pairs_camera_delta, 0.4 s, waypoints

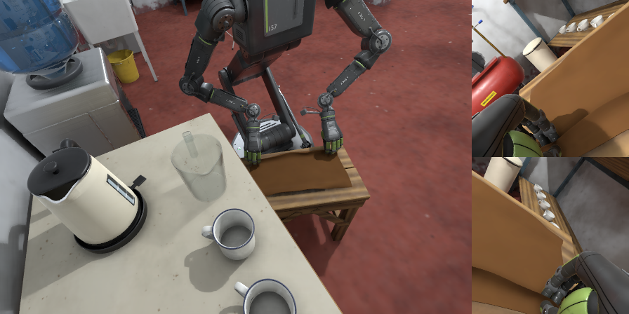R 102 14 1133, 12 77 62, -10 63 -77, 0, tips 16 43 121, 21 57 124, 4 58 124, -12 57 121, -28 59 109. L 417 -31 1122, 15 77 62, -8 -61 78, 1, tips 16 -41 121, 21 -55 124, 4 -59 124, -12 -57 121, -27 -59 109. Camera 1375, -12 -64 -76

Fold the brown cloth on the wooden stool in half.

R: position x=+1 y=+5 z=-2 rotation rx=-0.5 ry=+0.0 rz=+0.1 grip=-1 thumb thumb_x=+0 thumb_y=+2 thumb_z=+0 index index_x=+0 index_y=-4 index_z=+0 middle middle_x=+1 middle_y=-3 middle_z=+0 ring ring_x=+0 ring_y=-2 ring_z=+0 little little_x=+0 little_y=-2 little_z=+0 | L: position x=+1 y=+5 z=-2 rotation rx=-0.6 ry=-0.1 rz=+0.4 grip=-1 thumb thumb_x=+1 thumb_y=-8 thumb_z=-2 index index_x=+0 index_y=+6 index_z=-2 middle middle_x=+0 middle_y=+3 middle_z=+0 ring ring_x=+0 ring_y=+2 ring_z=+0 little little_x=+0 little_y=+2 little_z=+0
